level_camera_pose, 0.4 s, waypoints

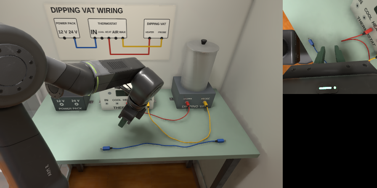R -60 497 470, -39 91 16, 39 0 92, 28. Camera 593, 1 61 79, 100 -2 0
R485624368461591516539500592028

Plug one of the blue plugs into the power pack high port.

R474629354458591499500500600028
